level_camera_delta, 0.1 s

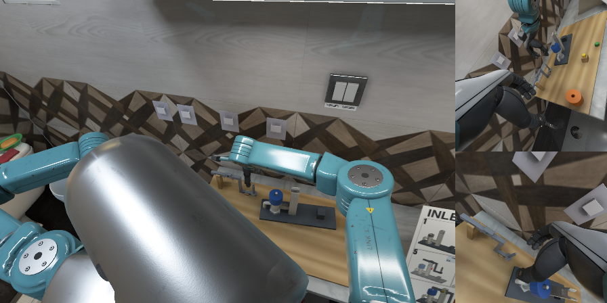R 16 698 528, -6 99 -11, 44 13 89, 55, tips 15 12 124, 24 82 125, 6 82 125. L -251 610 462, 0 100 0, -80 0 -59, 46, tips 15 -16 125, 24 -78 126, 7 -77 125. Base. Camera 848, -7 73 68, 100 9 0

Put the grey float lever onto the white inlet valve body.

R461504529510491496501t500500500i500500500m500500500 L500500500t500500500m500501500 B500500500
